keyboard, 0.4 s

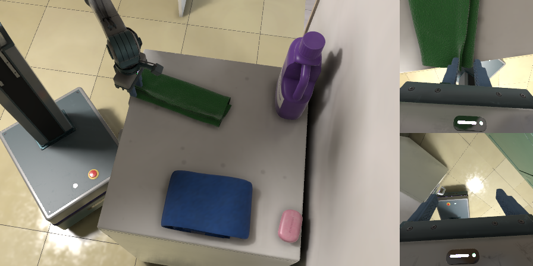R -388 838 -61, 0 100 0, -81 0 -59, 110. L -193 1030 610, 0 100 0, -40 0 -92, 28. Camera 1922, 0 91 41, 100 0 0

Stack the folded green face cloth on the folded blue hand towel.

L> a1 s1
